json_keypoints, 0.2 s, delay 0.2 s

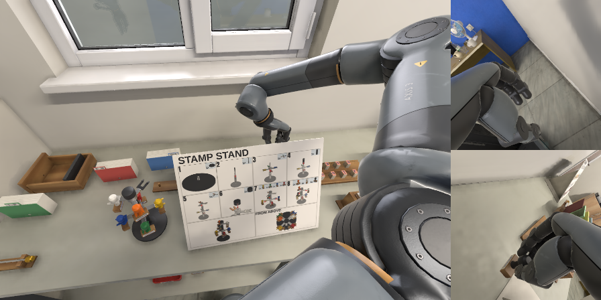R 460 -442 134, -24 3 -97, -10 -99 0, 12, tips 16 31 124, 25 60 125, 6 59 124, -14 43 56. L 378 445 262, 0 0 -100, 91 -42 0, 42, tips 16 -18 123, 26 -76 124, 6 -76 124, -13 -40 67. Base. Camera 120 -40 620, 61 -35 -72, -49 -87 0
{"right": {"points": [488.3, -444.7, 250.7, 461.6, -425.7, 134.2, 458.3, -457.4, 134.1], "thumb": [16.0, 31.4, 123.7], "index": [24.7, 60.1, 125.2], "middle": [5.6, 59.4, 124.0], "ring": [-13.6, 42.8, 56.3]}, "left": {"points": [377.7, 444.8, 382.4, 405.9, 432.3, 262.4, 349.9, 458.2, 262.4], "thumb": [16.1, -17.7, 123.2], "index": [26.2, -75.7, 124.2], "middle": [5.6, -76.3, 124.1], "ring": [-13.1, -40.4, 66.6]}, "base": [0.0, 0.0, 0.000]}

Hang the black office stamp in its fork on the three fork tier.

{"right": {"points": [508.2, -394.2, 280.6, 481.9, -379.4, 164.1, 478.5, -399.1, 164.0], "thumb": [18.0, 42.4, 120.7], "index": [23.7, 53.1, 123.5], "middle": [5.6, 55.8, 122.3], "ring": [-13.4, 42.4, 56.5]}, "left": {"points": [377.9, 445.1, 382.2, 406.1, 432.5, 262.2, 350.1, 458.4, 262.2], "thumb": [16.3, -17.7, 123.2], "index": [26.2, -76.6, 124.2], "ring": [-13.2, -40.4, 66.7]}}
